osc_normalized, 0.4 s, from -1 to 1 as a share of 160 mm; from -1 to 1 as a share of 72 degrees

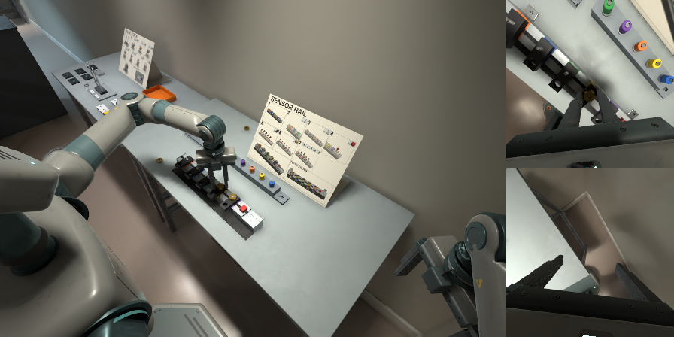R 525 -499 244, 0 0 -100, -65 -76 0, 128. L 527 161 79, 0 0 -100, 80 -60 0, 35. Base. Camera 174 -387 814, 48 51 -71, 71 -70 -1

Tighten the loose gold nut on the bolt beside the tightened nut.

[0.000, 0.000, 0.000, 0.000, 0.000, 0.000, -1.00, 0.002, 0.007, 0.000, -0.003, 0.000, -0.239, 0.67, 0.000, 0.000, 0.000]
